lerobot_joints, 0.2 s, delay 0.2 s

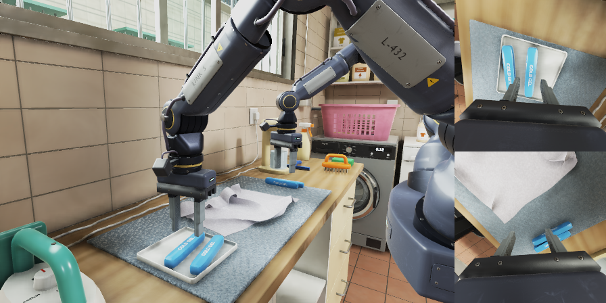R joints 11 40 19 96 -41 55 -30, 496 -200 92, 0 -1 -100, 87 -49 0, 64. L joints 19 45 15 86 -39 53 -66, 529 287 57, 0 0 -100, 99 13 0, 43. Torso joints 524. Base. Camera 187 697 305, 51 -84 -17, -86 -52 1
{"right_j1.pos": 10.7, "right_j2.pos": 40.2, "right_j3.pos": 18.7, "right_j4.pos": 95.8, "right_j5.pos": -40.9, "right_j6.pos": 54.8, "right_j7.pos": -29.5, "right_grip.pos": 58, "left_j1.pos": 19.0, "left_j2.pos": 44.8, "left_j3.pos": 14.9, "left_j4.pos": 86.3, "left_j5.pos": -38.6, "left_j6.pos": 53.5, "left_j7.pos": -66.4, "left_grip.pos": 39, "t1.pos": 524.4, "forward.pos": 0.0, "left.pos": 0.0, "turn_left.pos": 0.0}

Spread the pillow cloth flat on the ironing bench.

{"right_j1.pos": 13.6, "right_j2.pos": 39.8, "right_j3.pos": 24.3, "right_j4.pos": 97.1, "right_j5.pos": -43.7, "right_j6.pos": 56.6, "right_j7.pos": -43.8, "right_grip.pos": 62, "left_j1.pos": 13.7, "left_j2.pos": 40.7, "left_j3.pos": 17.5, "left_j4.pos": 89.9, "left_j5.pos": -38.1, "left_j6.pos": 57.0, "left_j7.pos": -65.9, "left_grip.pos": 64, "t1.pos": 524.5, "forward.pos": -0.2, "left.pos": 0.0, "turn_left.pos": 0.0}
